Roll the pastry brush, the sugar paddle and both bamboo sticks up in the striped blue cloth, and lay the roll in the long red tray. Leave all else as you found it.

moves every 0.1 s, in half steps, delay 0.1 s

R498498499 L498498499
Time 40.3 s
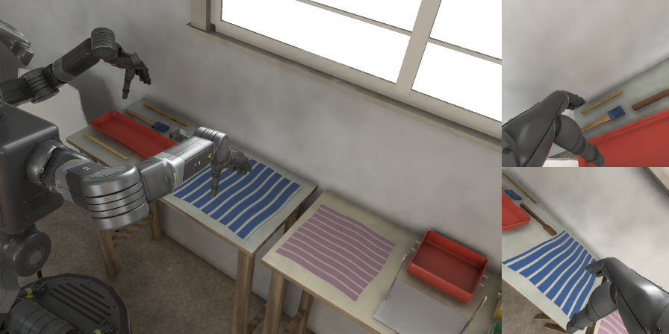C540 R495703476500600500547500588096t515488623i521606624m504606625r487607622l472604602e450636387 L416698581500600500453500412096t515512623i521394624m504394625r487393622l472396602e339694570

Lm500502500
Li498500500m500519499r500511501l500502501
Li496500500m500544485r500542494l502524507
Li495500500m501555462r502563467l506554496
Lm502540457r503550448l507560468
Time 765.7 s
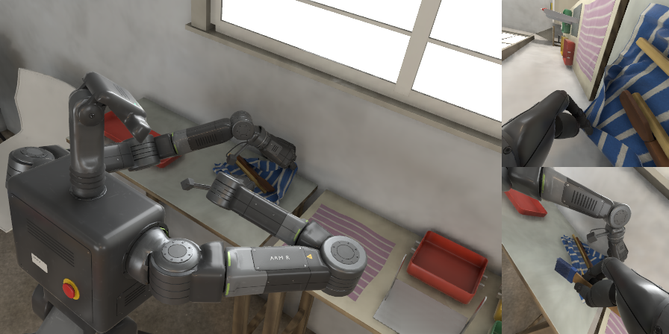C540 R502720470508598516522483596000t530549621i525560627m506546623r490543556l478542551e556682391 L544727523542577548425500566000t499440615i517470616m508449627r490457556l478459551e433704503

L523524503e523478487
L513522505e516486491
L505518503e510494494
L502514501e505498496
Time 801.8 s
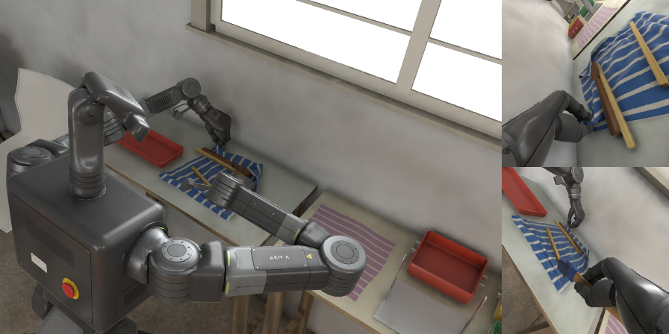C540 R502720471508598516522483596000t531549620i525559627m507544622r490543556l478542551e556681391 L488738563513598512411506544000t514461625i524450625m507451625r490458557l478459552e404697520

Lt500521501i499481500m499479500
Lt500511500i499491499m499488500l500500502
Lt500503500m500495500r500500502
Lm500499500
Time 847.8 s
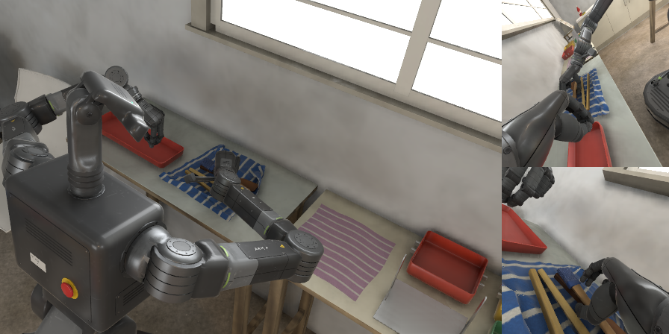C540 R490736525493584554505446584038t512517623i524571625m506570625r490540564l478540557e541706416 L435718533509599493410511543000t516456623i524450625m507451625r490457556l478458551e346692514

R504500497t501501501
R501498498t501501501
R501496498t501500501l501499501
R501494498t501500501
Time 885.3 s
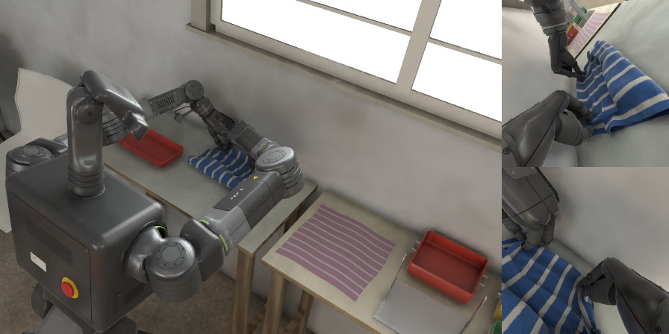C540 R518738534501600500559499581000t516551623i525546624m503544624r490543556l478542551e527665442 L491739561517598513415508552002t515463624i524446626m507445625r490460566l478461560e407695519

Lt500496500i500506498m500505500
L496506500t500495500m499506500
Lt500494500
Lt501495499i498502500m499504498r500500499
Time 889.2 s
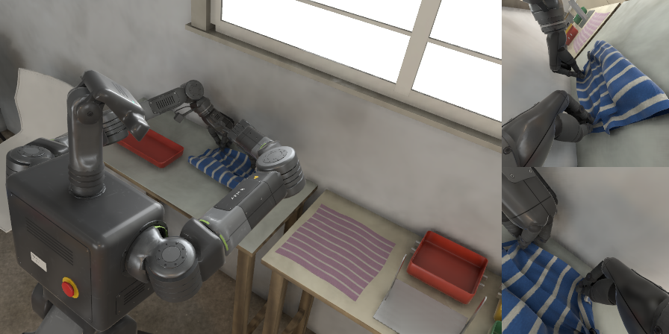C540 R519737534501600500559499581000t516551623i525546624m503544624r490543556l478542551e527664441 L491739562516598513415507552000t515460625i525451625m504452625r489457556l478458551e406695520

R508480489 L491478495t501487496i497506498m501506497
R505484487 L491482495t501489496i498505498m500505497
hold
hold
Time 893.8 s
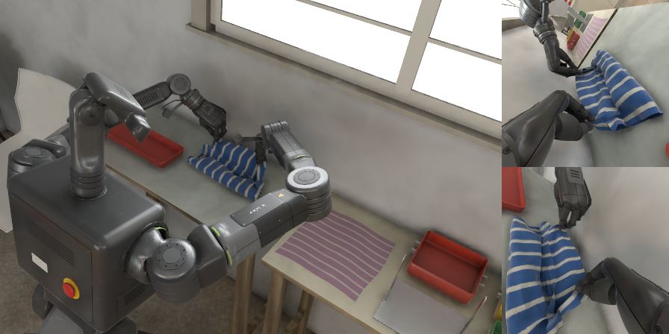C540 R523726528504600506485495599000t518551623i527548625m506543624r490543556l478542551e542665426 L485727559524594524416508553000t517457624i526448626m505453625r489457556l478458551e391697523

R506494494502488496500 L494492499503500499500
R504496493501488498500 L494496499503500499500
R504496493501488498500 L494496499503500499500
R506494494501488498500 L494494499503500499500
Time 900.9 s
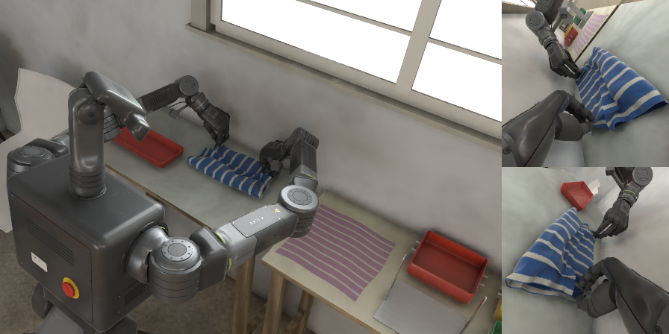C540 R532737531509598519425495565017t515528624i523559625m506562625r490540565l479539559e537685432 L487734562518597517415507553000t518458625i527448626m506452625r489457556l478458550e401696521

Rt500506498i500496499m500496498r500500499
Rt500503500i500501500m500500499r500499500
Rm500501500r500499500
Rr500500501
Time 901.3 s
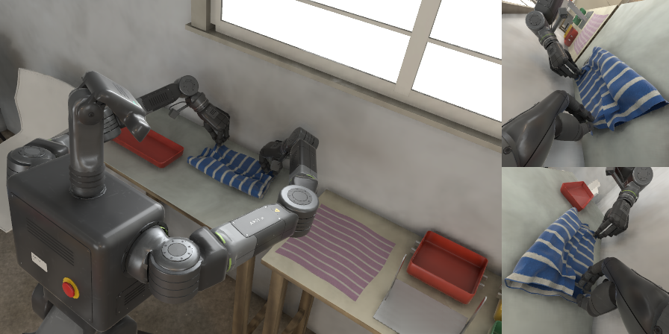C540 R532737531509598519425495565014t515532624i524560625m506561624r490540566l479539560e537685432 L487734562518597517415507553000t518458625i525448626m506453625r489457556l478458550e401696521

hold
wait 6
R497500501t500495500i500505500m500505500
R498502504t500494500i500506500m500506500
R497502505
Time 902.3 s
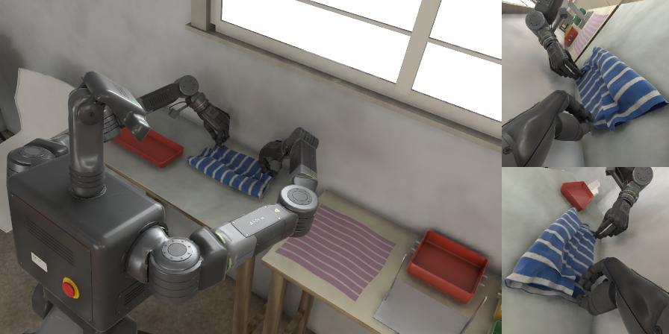C540 R532738531509598519425495565018t515531625i524564625m506563625r490540567l479539560e537685432 L487734562518597517415507553000t518458625i525448626m506453625r489457556l478458550e401696521

R498502504
R497500501
hold
hold
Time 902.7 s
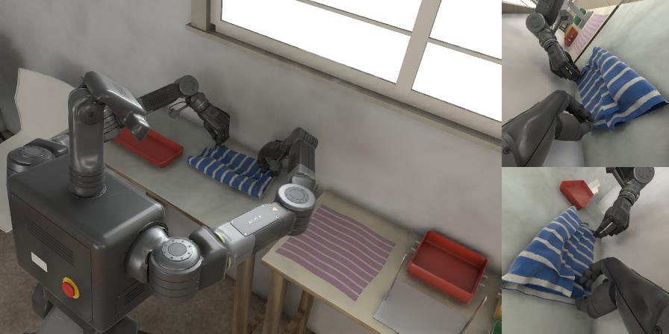C540 R531738532509598519425495565027t515526625i524568625m506568625r490540567l479539560e535686434 L487734562518597517415507553000t518458625i525448626m506453625r489457556l478458550e401696521

hold
R499500497
R499504497
R500506500
R500506500
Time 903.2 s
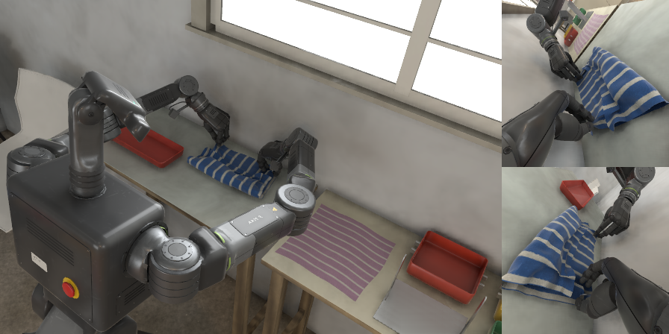C540 R531739532509598519425495565028t515526625i524568625m506568625r490540567l479539560e535686434 L487734562518597517415507553000t518458625i525448626m506453625r489457556l478458550e401696521

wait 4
Rt499500500
hold
hold
Rt500505500i500495500m500496500
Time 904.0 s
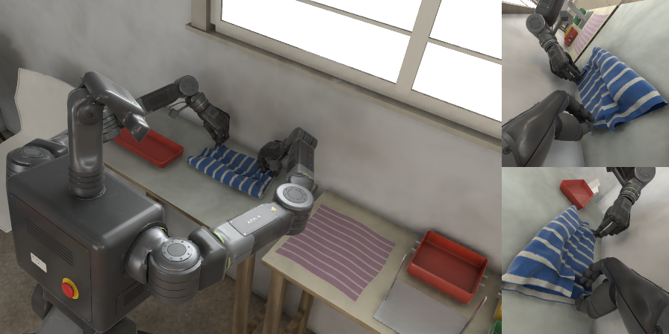C540 R531739533510598518425495566028t515525624i524568625m506568625r490540567l479539560e535686434 L487734562518597517415507553000t518458625i525448626m506453625r489457556l478458550e401696521

hold
Ri500494500m500496500
Rt500506500i500494500m500496500
R499504497t500506500i500494500m500496501
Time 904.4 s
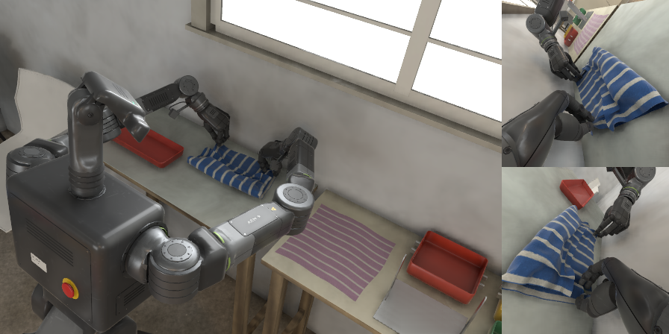C540 R532739532510598518425495566021t515527625i524563626m506564625r490540567l479539560e535686434 L487734562518597517415507553000t518458625i525448626m506453625r489457556l478458550e401696521

Rt500506500i500494500m500496501
Rt500507499i500494500m500495500
Rt501507499i500494499m500494499
R500506496t500506499i500493499m500494499
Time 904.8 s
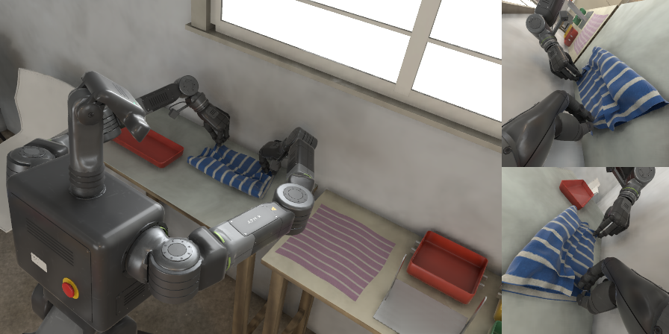C540 R531739533509598519425495565008t515534625i524556626m506558626r490540567l479539560e535686434 L487734562518597517415507553000t518458625i525448626m506453625r489457556l478458550e401696521

Ri500494499m500495500
Rt500504500i500495499m500495500
Ri499495499m500495500
R503506495t500504500m500495500
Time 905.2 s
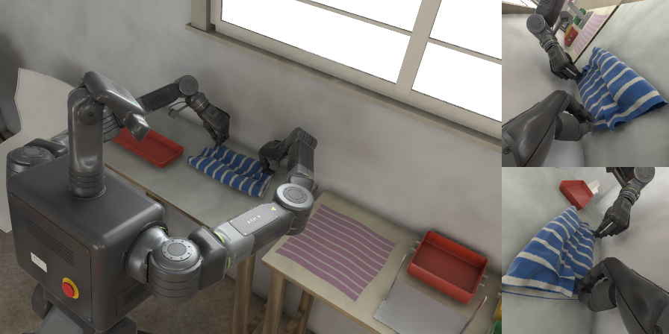C540 R531739533509598519424494565000t515539624i524550625m506552626r490540567l479539560e535686434 L487734562518597517415507553000t518458625i525448626m506453625r489457556l478458550e401696521

Rt500505500m500495499
R503508495t500506500m500496499
Rt500504500i500499500
Rt500507498i499496499m499494497r500500499l500500499
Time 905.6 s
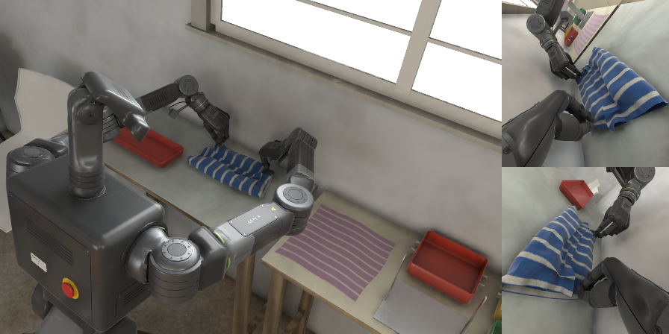C540 R531739533509598519425494565000t515541625i524548625m507551627r490540567l479539560e535686434 L487734562518597517415507553000t518458625i525448626m506453625r489457556l478458550e401696521

Rt501511496i498494498m498491496r500500497l500500497
Rt501512495m498490495l501500497
Ri498495498r500500497
Rr500500497l501501497
Rr500500497
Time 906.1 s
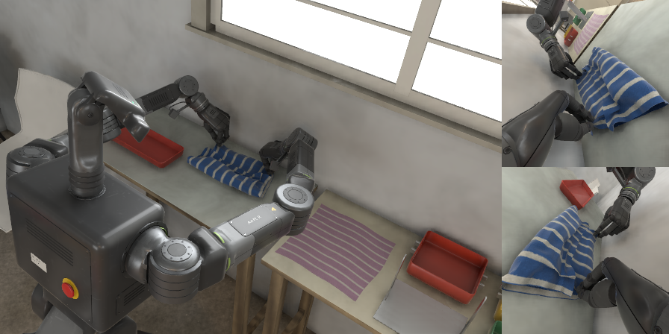C540 R531739533510598519425495565000t515542625i523545624m506550627r490540563l479539557e535686434 L487734562518597517415507553000t518458625i525448626m506453625r489457556l478458550e401696521

Rt501514495i499496498m499491495r500500497l500500498
Rt502521492i497493497m499487493r500500497l500500498
Rt502523490i497493496m499487492
R501504498r500501498l500501498
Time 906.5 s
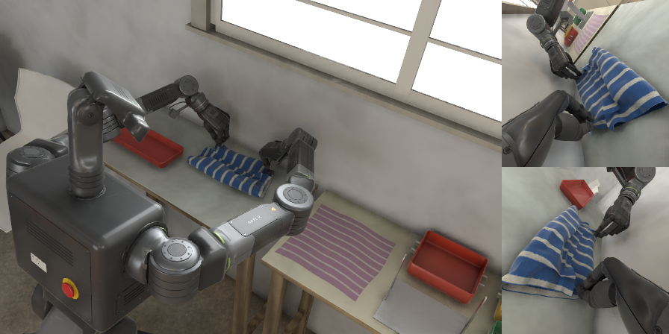C540 R531739533510598519425495565000t515542624i523543623m505549627r490540560l479539554e535686434 L487734562518597517415507553000t518458625i525448626m506453625r489457556l478458550e401696521

R499502497r500501498
R499496497l500501499
R498490495r499501498l500501499
R498480490
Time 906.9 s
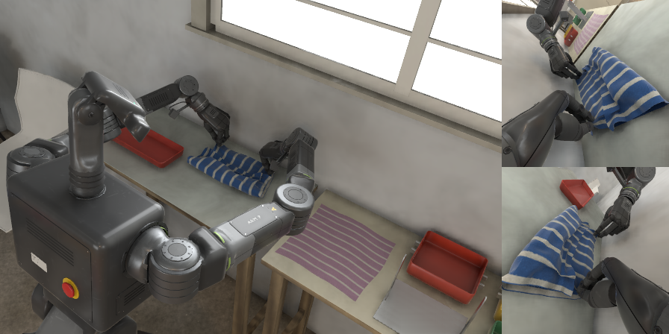C540 R532739533510598519425495565000t515543624i522545623m507550626r490541557l479540552e535686434 L487734562518597517415507553000t518458625i525448626m506453625r489457556l478458550e401696521

R498474487t502515494i499495498m499489495r500501499l500501499
R498480490t501510496i500498499m499492496r500502499
Ri499497499
hold
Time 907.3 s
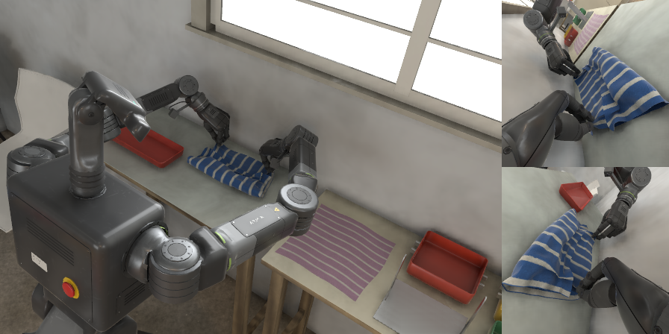C540 R531736531510598519425495565000t516543624i524545624m509550627r490542556l478542551e537684432 L487734562518597517415507553000t518458625i525448626m506453625r489457556l478458550e401696521

R498498499t500510497
hold
hold
hold
R497496496 L499496497
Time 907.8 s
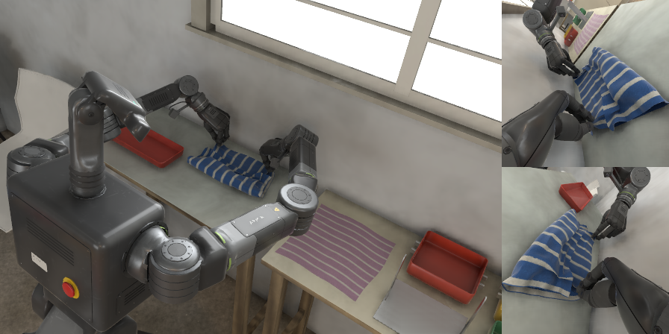C540 R531736531509598519425495565000t515543625i523545624m507550627r490543556l478542550e537684432 L487734562518597517415507553000t518458625i525448626m506453625r489457556l478458550e401696521

R497492496501500498500 L498494495
R496488495505500496500 L498490492504500497500
R494484494507498495500 L498486490505500496500
R490482493507498495500 L497482489506500494500
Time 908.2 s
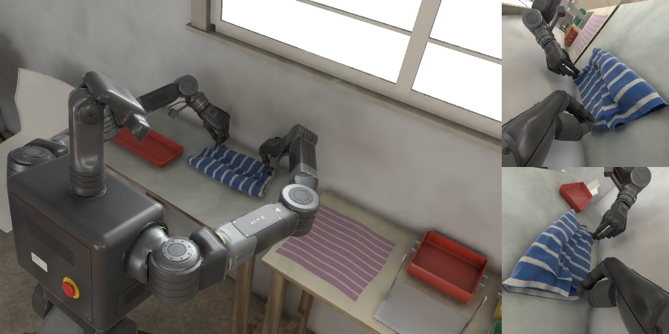C540 R531734531511597520424495565000t515543625i523545624m507550627r490543556l478542550e537684432 L487733562519596518415507553000t518458625i525448626m506453625r489457556l478458550e400696521

R491480491508500493500 L495480488506500494500
R492480489511500492500 L493480487507500495500
R491478486511500492500 L493480487510500494500
R491480486511498492500 L494482486508500493500
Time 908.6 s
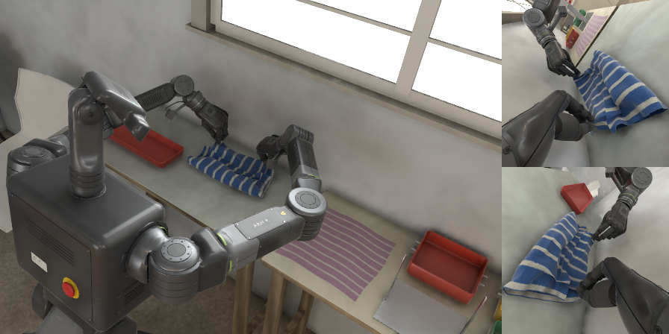C540 R530731530516595527424494564000t515543625i523545624m507550627r490543556l478542550e541682427 L487730560523595522416508553000t518458625i525448626m506453625r489457556l478458550e395697522

R491482486510500494500 L491484486508500493500
R493486487509500496500 L493488487507500495500
R492488489506500497500e509488487 L494490490507500495500
R495490493505500496500 L498492492
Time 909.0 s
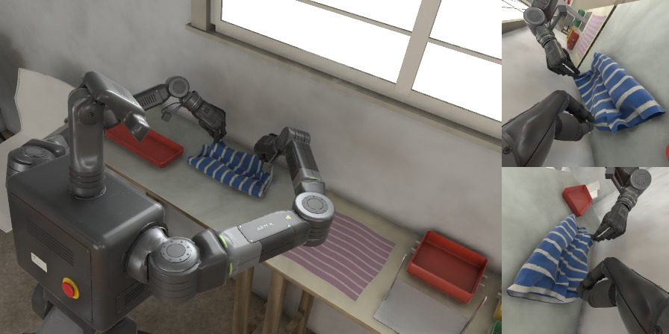C540 R528728528519592533423493564000t515542625i523545624m507550627r490543556l478542550e545681422 L486727558526592528416508553000t518458625i525448626m506453625r489457556l478458550e389698522

R497494494
R498496495 L497496496501500498500
hold
hold
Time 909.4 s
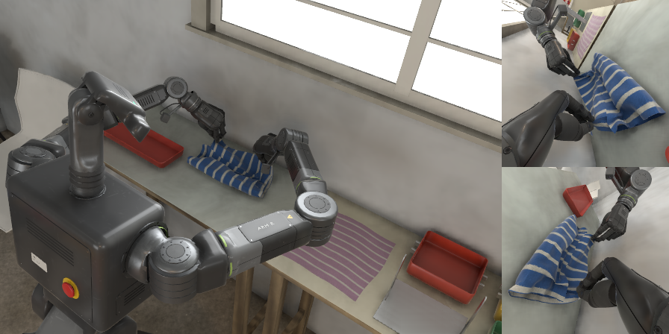C540 R528727527521592534423494564000t515542625i523545624m507550627r490543556l478542550e546679421 L485726557528591529416509554000t518458625i525448626m506453625r489457556l478458550e387699522

hold
hold
R498498499501500498500
hold
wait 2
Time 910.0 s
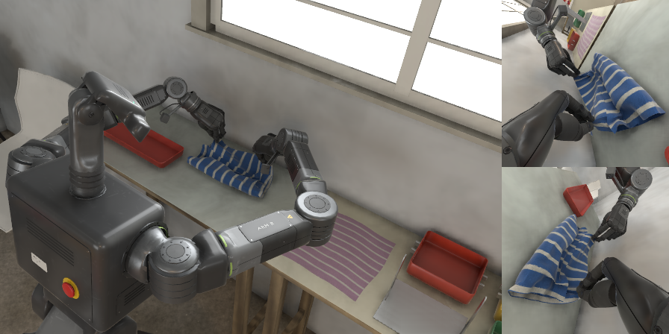C540 R528727527521591534423494564000t515542625i523545624m507550627r490543556l478542550e546679421 L485726557528591529416509554000t518458625i525448626m506453625r489457556l478458550e387699522

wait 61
R500496496502500501500 L499496497
R499494493503500499500 L497494496503500499500
R498490492504500497500 L494490494504500497500
R496486491505500496500 L493488492506500497500
R496484486507500495500 L492486489506500497500e481496501
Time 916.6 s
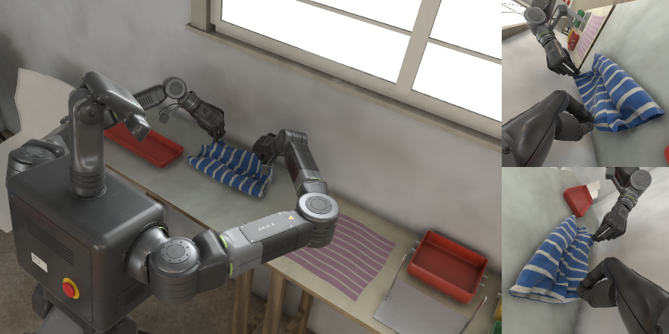C540 R528726527522591536423494564000t515542625i523545624m507550627r490543556l478542550e546679419 L485725557529591531416509554000t518458625i525448626m506453625r489457556l478458550e386699522

R498482483507500495500 L490484488507500495500e477496501
R498480483510500494500 L490482485508500493500
R494478481510500494500 L488482485510500494500
R494480481510500494500 L488480485510500494500
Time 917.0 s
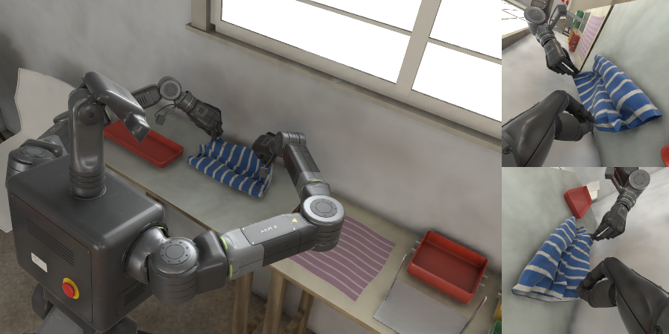C540 R527723524526587541423493563000t515542625i523545624m507550627r490543556l478542550e549677415 L483723555532588536416509554000t518458625i525448626m506453625r489457556l478458550e381699522

R494482481508500493500 L488480485508500493500
R494482481508500493500 L488482485508500493500
R491482479508500493500 L486482484508500493500
R491482479510500494500 L486482484510500494500
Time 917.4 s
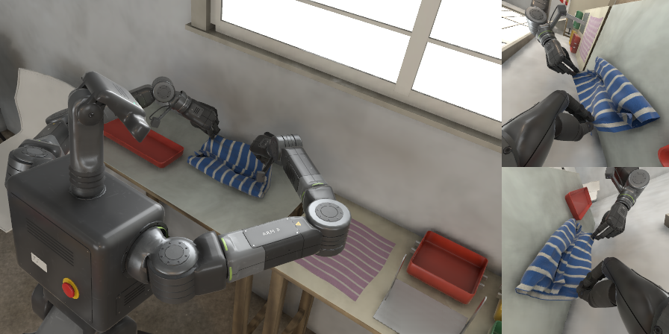C540 R526719521530584546423493563000t515542625i523545624m507550627r490543556l478542550e551675410 L481719552536584541417509555000t518458625i525448626m506453625r489457556l478458550e376699522

R489484478510498494500 L486482484510500494500
R489482478510500494500 L487484482508502493500
R489482478508500493500 L485486481508500493500m499505498
R487484477508500493500e507488479 L485488481508500493500
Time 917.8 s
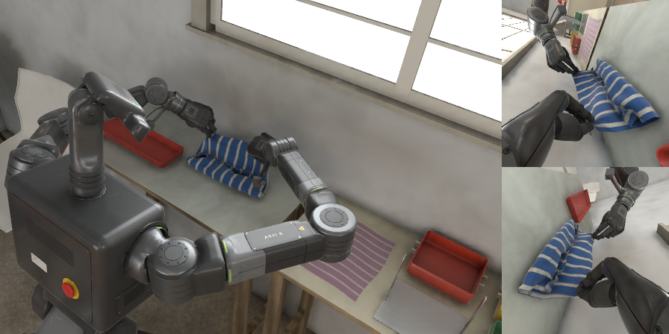C540 R525716517533579552422492562000t515542625i523545624m507550627r490543556l478542550e553673406 L479716549540579546417509556000t518458625i525448626m506453625r489457556l478458550e371699521

R487488477508500493500e507492479 L485486481510500494500
R487490477508500493500e505496478 L486488479508502493500
R487490477507500495500e504502480 L484490478508500493500
R487490477507500495500e504504480 L484494478507500495500
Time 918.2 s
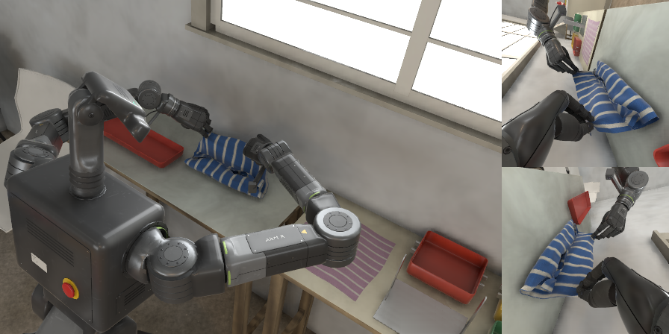C540 R522714513537574556422492562000t515542625i523545624m507550627r490543556l478542550e554672401 L476714546543575550418510556000t517458625i525448626m506453625r489457556l478458550e365700520

R487496477507500495500e505508482 L483496480507500495500
R489494483507500495500 L489494483506500497500
R490496485506500497500 L490494485505500496500
R492494489 L494494490504500497500
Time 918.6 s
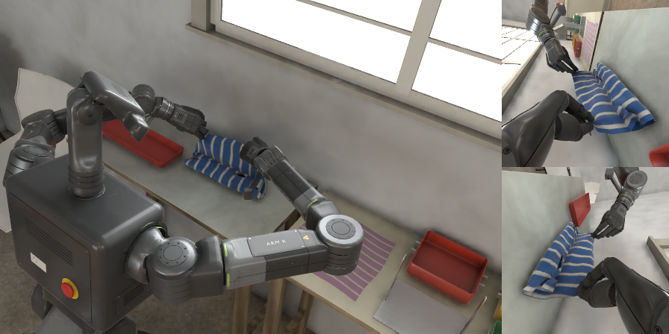C540 R520713509539570560422491561000t515542625i523545624m507550626r490543556l478542550e555673397 L474713542545571554418509556000t517458625i525448626m506453625r489457556l478458550e360699518

R496496491 L495496493
R496496495501500498500
L497498496
hold
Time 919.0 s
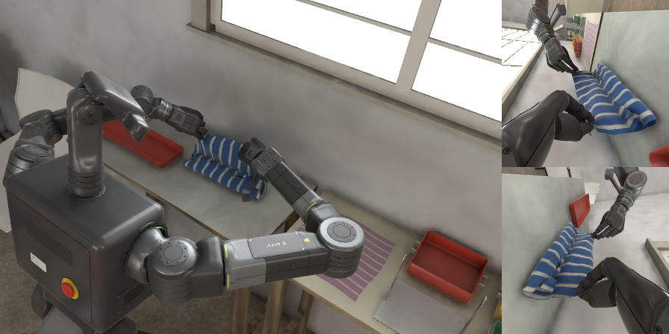C540 R519712508540569560421491561000t515542625i523545624m507550626r490543556l478542550e555674396 L473713541546570555418510556000t517458625i525448626m506453625r489457556l478458550e359699518

hold
hold
hold
hold
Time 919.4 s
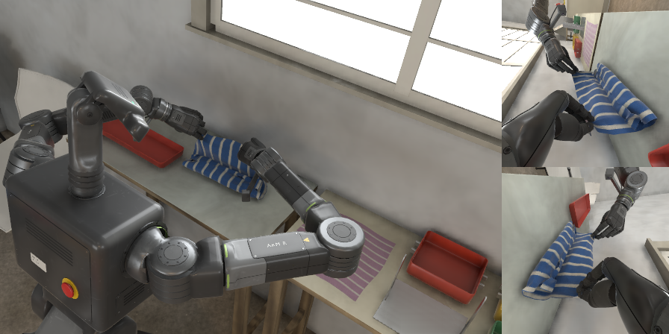C540 R519712508540569560421491561000t515542625i523545624m507550626r490543556l478542550e555674396 L473713541546570555418510556000t517458625i525448626m506453625r489457556l478458550e358699518

hold
hold
hold
hold
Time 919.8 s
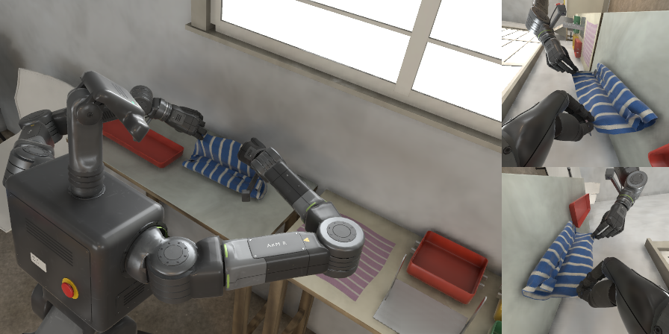C540 R519712508540569560421491561000t515542625i523545624m507550626r490543556l478542550e555674396 L473713541546570555418510556000t517458625i525448626m506453625r489457556l478458550e358699518

hold
hold
hold
hold
hold
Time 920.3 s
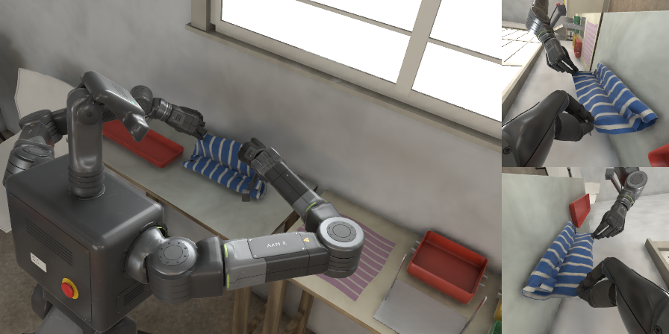C540 R519712508540569560421491561000t515542625i523545624m507550626r490543556l478542550e555674396 L473713541546570555418510556000t517458625i525448626m506453625r489457556l478458550e358699518

hold
hold
hold
hold
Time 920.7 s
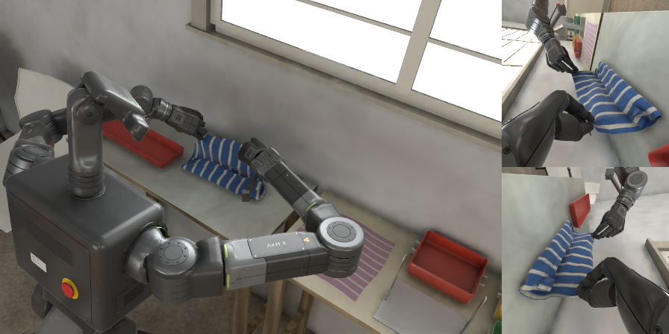C540 R519712508540569560421491561000t515542625i523545624m507550626r490543556l478542550e555674396 L473713541546570555418510557000t517458625i525448626m506453625r489457556l478458550e358699518

hold
hold
hold
hold
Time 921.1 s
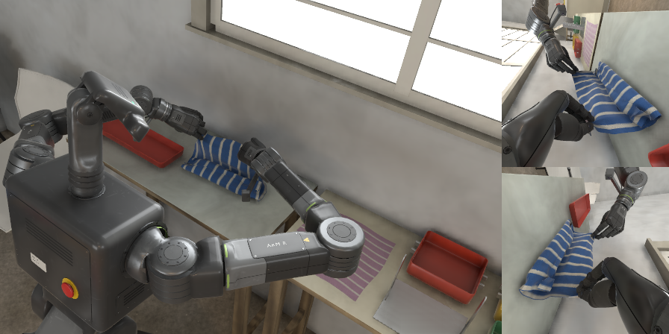C540 R519712508540569560421491561000t515542625i523545624m507550626r490543556l478542550e555674396 L473713541546570555418510557000t517458625i525448626m506453625r489457556l478458550e358699518

hold
hold
hold
hold
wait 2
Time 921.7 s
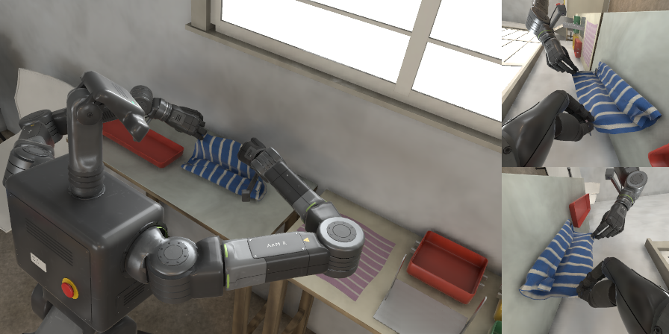C540 R519712508540569560421491561000t515542625i523545624m507550626r490543556l478542550e555674396 L473713541546570555418510556000t517458625i525448626m506453625r489457556l478458550e358699518

hold
hold
hold
hold
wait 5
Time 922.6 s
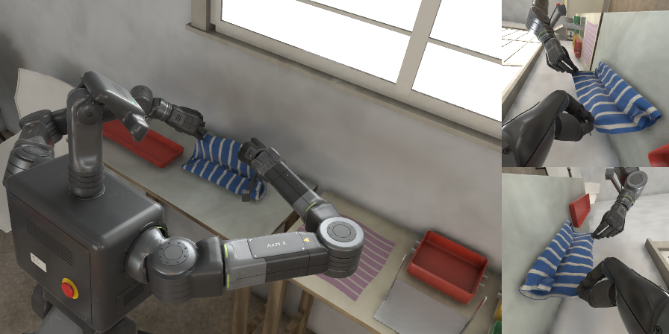C540 R519712508540569560421491561000t515542625i523545624m507550626r490543556l478542550e555674396 L473713541546570555418510556000t517458625i525448626m506453625r489457556l478458550e358699518

hold
hold
hold
hold
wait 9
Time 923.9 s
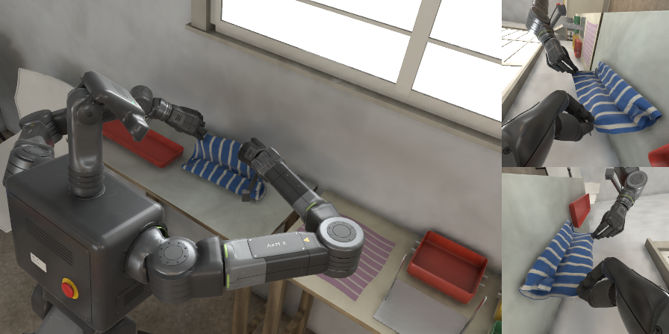C540 R519712508540569560421491561000t515542625i523545624m507550626r490543556l478542550e555674396 L473713541546570555418510556000t517458625i525448626m506453625r489457556l478458550e358699518

hold
hold
hold
hold
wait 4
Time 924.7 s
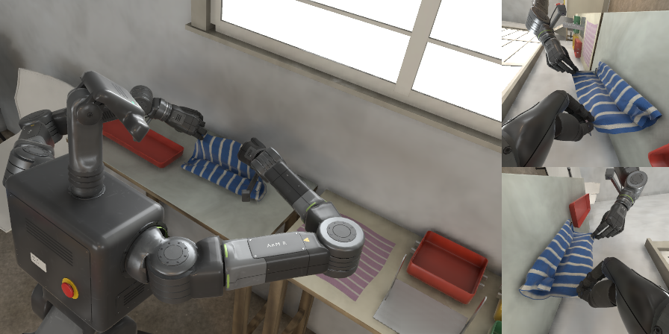C540 R519712508540569560421491561000t515542625i523545624m507550626r490543556l478542550e555674396 L473713541546570555418510556000t517458625i525448626m506453625r489457556l478458550e358699518

hold
hold
hold
hold
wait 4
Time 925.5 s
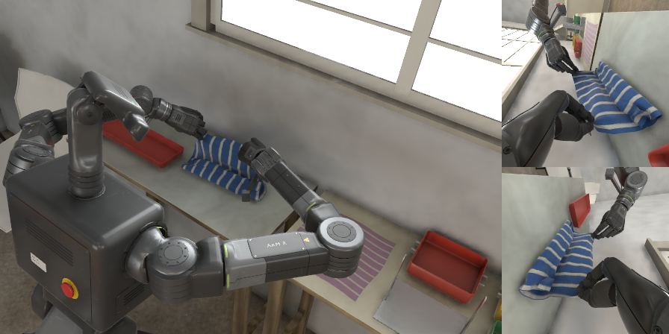C540 R519712508540569560421491561000t515542625i523545624m507550626r490543556l478542550e555674396 L473713541546570555418510556000t517458625i525448626m506453625r489457556l478458550e358699518

hold
hold
hold
hold
hold
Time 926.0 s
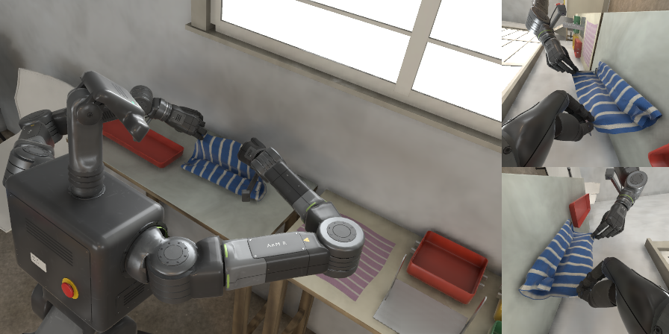C540 R519712508540569560421491561000t515542625i523545624m507550626r490543556l478542550e555674396 L473713541546570555418510556000t517458625i525448626m506453625r489457556l478458550e358699518

hold
hold
hold
hold
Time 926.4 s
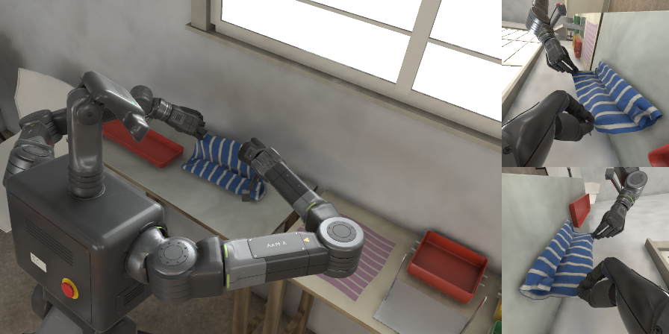C540 R519712508540569560421491561000t515542625i523545624m507550626r490543556l478542550e555674396 L473713541546570555418510556000t517458625i525448626m506453625r489457556l478458550e358699518

hold
hold
hold
hold
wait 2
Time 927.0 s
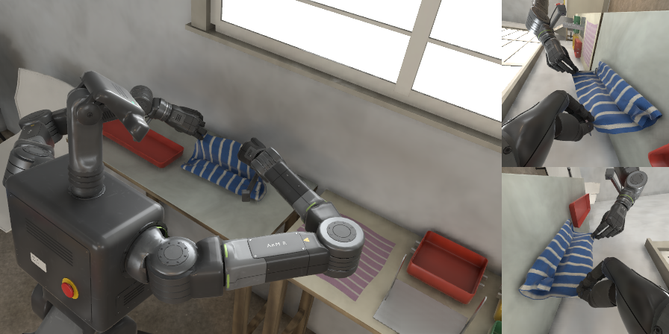C540 R519712508540569560421491561000t515542625i523545624m507550626r490543556l478542550e555674396 L473713541546570555418510556000t517458625i525448626m506453625r489457556l478458550e358699518

hold
hold
hold
hold
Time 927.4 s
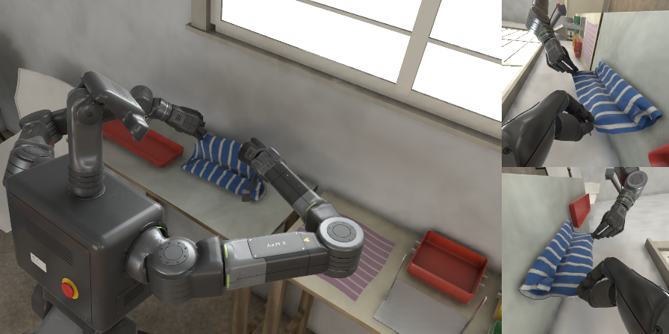C540 R519712508540569560421491561000t515542625i523545624m507550626r490543556l478542550e555674396 L473713541546570555418510556000t517458625i525448626m506453625r489457556l478458550e358699518

hold
hold
hold
hold
hold
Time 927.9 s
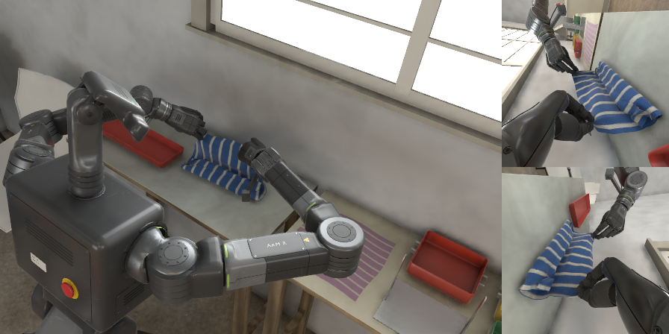C540 R519712508540569560421491561000t515542625i523545624m507550626r490543556l478542550e555674396 L473713541546570555418510556000t517458625i525448626m506453625r489457556l478458550e358699518

hold
hold
hold
hold
